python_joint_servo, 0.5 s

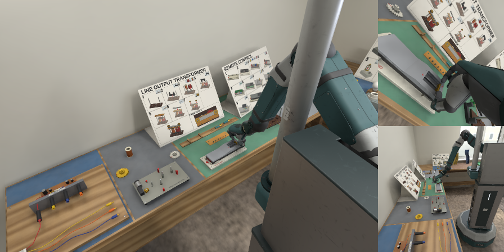R joints -89 47 112 -20 -12, 57 562 35, 13 7 -99, -16 99 5, 16, tips 16 25 106, 17 69 108, 6 44 66. Torso joints 646. Base. Camera -416 -134 785, 26 75 -61, 93 -37 -6
arm.servo_j([-1.562, 0.820, 1.952, -0.341, -0.215])
arm.gripper.move(0.016)
arm.move_thumb(0.016, 0.025, 0.106)
arm.move_index(0.017, 0.069, 0.108)
arm.move_middle(0.006, 0.044, 0.066)
torso.move(0.646)
base.move(0.000, 0.000, 0.000)

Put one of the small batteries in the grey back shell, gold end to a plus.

arm.servo_j([-1.562, 0.756, 1.974, -0.300, -0.215])
arm.move_thumb(0.017, 0.025, 0.106)
arm.move_middle(0.006, 0.043, 0.071)
